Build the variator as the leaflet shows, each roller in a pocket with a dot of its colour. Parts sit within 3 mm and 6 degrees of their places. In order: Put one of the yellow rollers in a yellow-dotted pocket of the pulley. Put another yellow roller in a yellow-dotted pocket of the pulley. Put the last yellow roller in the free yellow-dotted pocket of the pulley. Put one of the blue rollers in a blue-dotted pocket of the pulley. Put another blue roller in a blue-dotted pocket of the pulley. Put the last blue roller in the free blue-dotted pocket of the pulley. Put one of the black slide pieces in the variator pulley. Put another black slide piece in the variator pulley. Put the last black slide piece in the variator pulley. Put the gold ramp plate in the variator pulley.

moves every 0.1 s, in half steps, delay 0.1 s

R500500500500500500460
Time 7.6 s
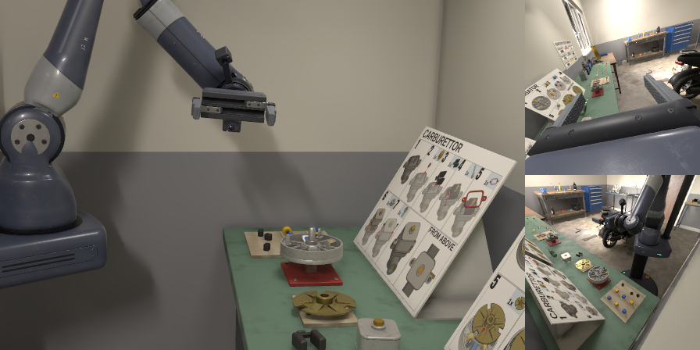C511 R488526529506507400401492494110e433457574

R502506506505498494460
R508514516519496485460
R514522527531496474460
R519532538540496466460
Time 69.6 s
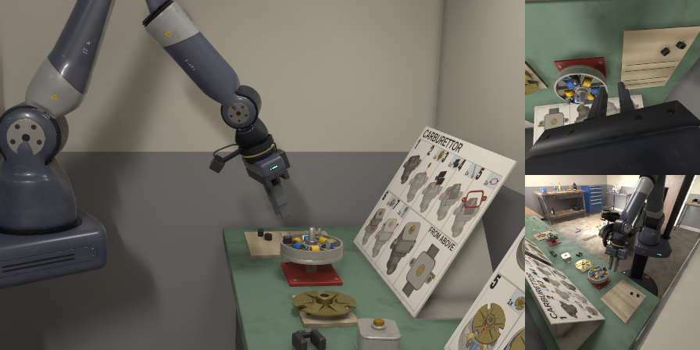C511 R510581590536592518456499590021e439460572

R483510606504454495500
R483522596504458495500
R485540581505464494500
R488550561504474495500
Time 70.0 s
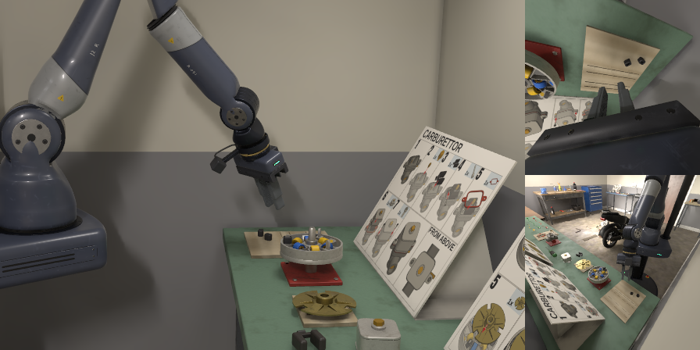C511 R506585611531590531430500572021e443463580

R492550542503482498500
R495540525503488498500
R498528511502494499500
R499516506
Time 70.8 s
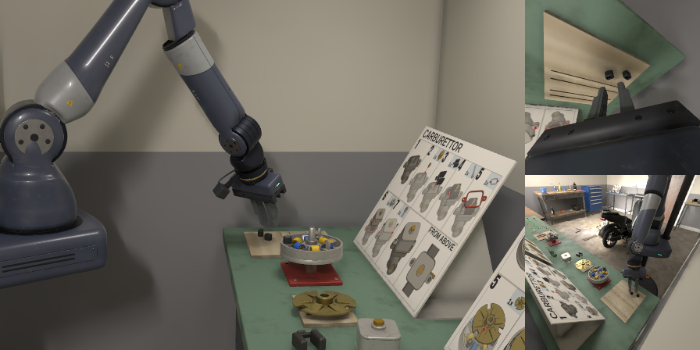C511 R505596620528589536421500561021e451470585

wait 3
R499512498
R497524499502498499500
R499528498
R499524498500498500500
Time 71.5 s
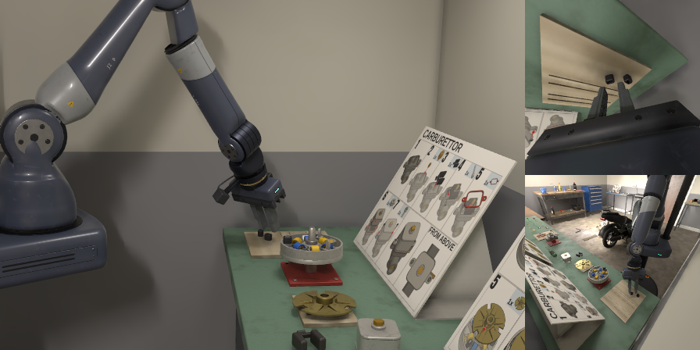C511 R505600620528588537421500561021e453472585

R499516498
R500508500
R500502500
hold
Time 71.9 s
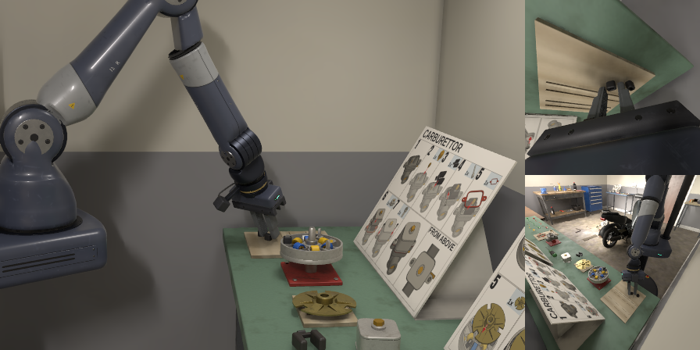C511 R505603620528589537420500560021e455474586

hold
R499498498500500500487
hold
hold
hold
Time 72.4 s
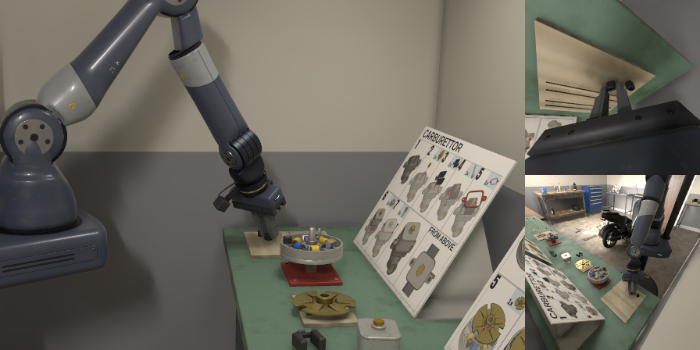C511 R505603620528589537420500560016e455474586

hold
hold
R499480498
R499456498500502500500
R498426497500504500500
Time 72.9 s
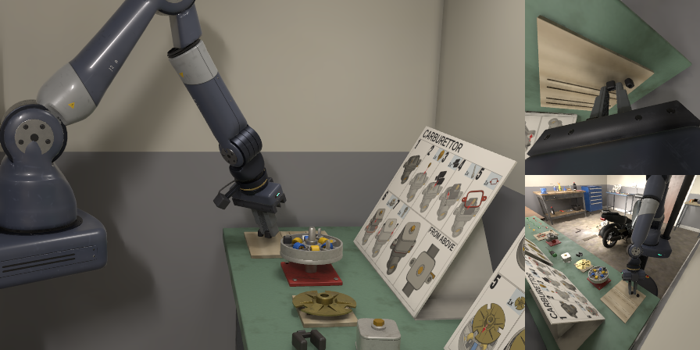C511 R505598620528589537421500561015e452471585

R502408492500508500500
R514410467500510500500
R528428438500512500500
R539460415500512500500
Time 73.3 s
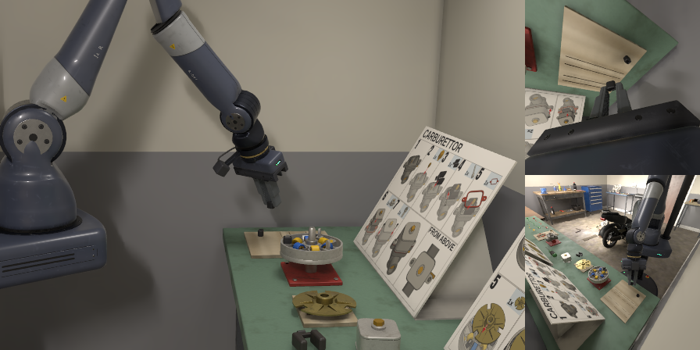C511 R508580613531588535425500566015e441461578

R544486405498512501500
R547500398500512500500
R549500397500510500500
R549500394500510500500
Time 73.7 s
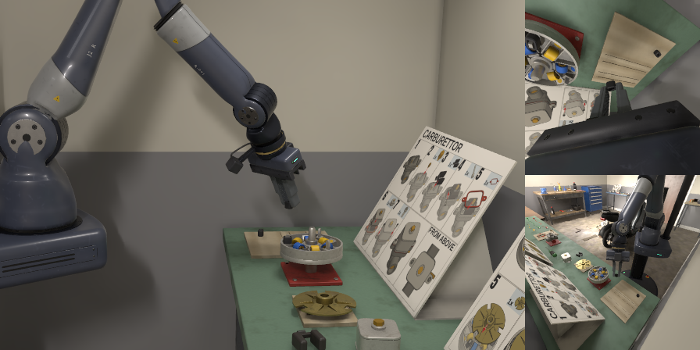C511 R518579591533588533431500572015e444462568

R547500398499512498500
R543500403499512498500
R540500410500510500500
R537508422500508500500
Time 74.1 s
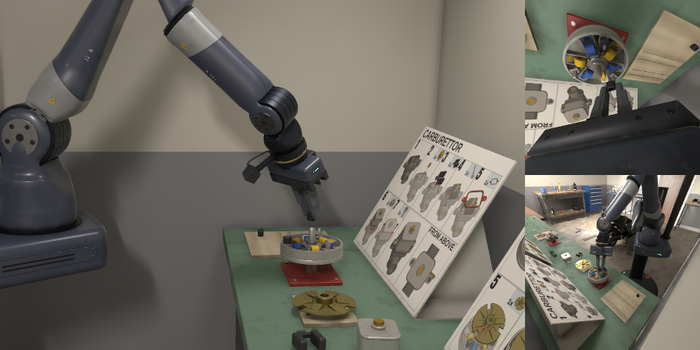C511 R528579570536588530437499577015e449466559

R527516440497508499500
R516516460497506499500
R510510476500504500500
R505506489
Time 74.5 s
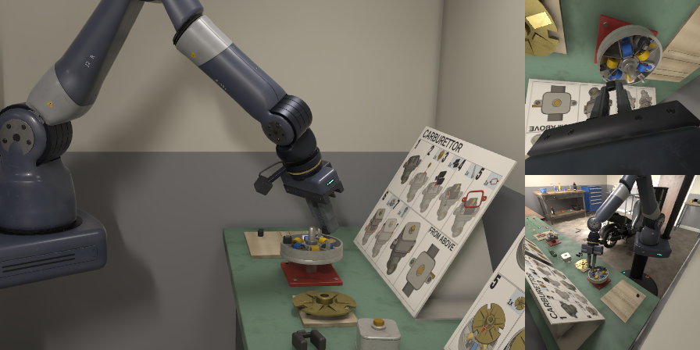C511 R532582560537589528440500580015e453469554

R501504497
R500500500
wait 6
R498498501
hold
hold
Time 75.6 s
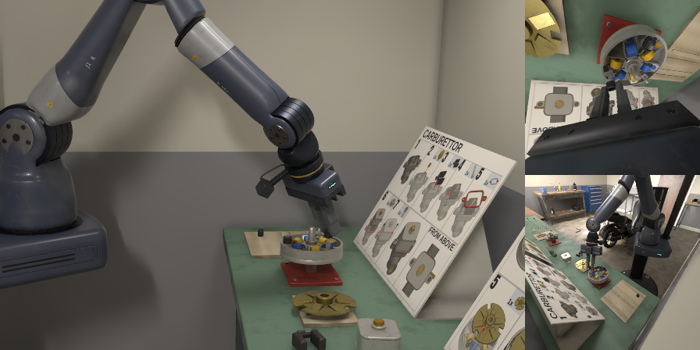C511 R532582560537589528440500580015e453469554

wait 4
R498502501
R498506501
R498508501
R500508500
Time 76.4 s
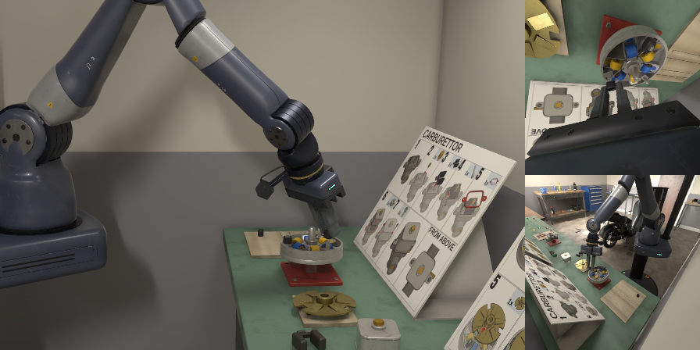C511 R532584560537589528440500580015e454470554

R500508500
R500508500
R498510501
R498510501
